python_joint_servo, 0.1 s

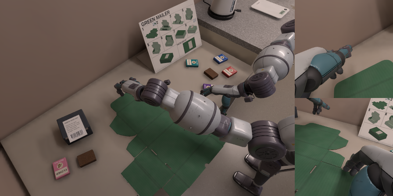R joints 60 7 -94 102 7 -80 109, 480 302 838, 4 35 -94, 100 -4 2, 101, tips 21 -3 153, 30 119 154, 6 118 155. L joints 35 21 19 77 25 -63 -20, 782 557 876, 17 1 -99, -98 -8 -17, 0, tips 83 -118 99, 33 -100 130, 7 -105 138. Torso joints 554. Base. Camera 352 897 1628, 40 -43 -81, -72 -69 0
right.servo_j([1.043, 0.120, -1.636, 1.786, 0.124, -1.395, 1.900])
right.gripper.move(0.101)
right.move_thumb(0.021, -0.003, 0.153)
right.move_index(0.030, 0.119, 0.154)
right.move_middle(0.006, 0.118, 0.155)
left.servo_j([0.611, 0.362, 0.325, 1.345, 0.441, -1.094, -0.343])
left.gripper.move(0.000)
left.move_thumb(0.083, -0.118, 0.099)
left.move_index(0.033, -0.100, 0.130)
left.move_middle(0.007, -0.105, 0.138)
torso.move(0.554)
base.move(0.000, 0.000, 0.000)

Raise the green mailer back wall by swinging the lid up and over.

right.servo_j([1.021, 0.133, -1.674, 1.802, 0.012, -1.392, 1.940])
right.move_middle(0.006, 0.119, 0.155)
left.servo_j([0.673, 0.336, 0.281, 1.274, 0.433, -1.039, -0.363])
left.move_thumb(0.084, -0.118, 0.099)
